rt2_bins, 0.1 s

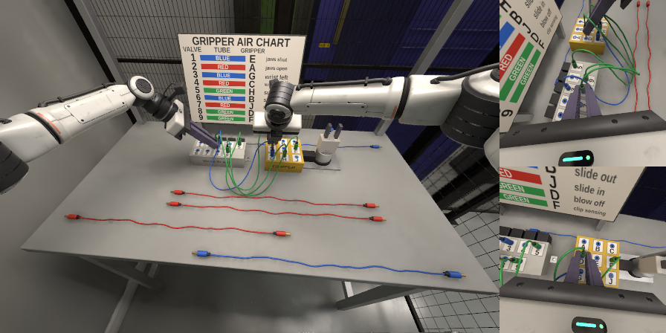R 652 -101 955, 53 -7 -85, -11 -99 2, 13. L 644 110 956, 15 -61 -78, -97 -23 0, 13. Camera 150 -2 1358, 68 -2 -73, -3 -100 0

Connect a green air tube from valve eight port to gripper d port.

0 128 128 126 128 128 128 255 128 128 125 128 128 128 255
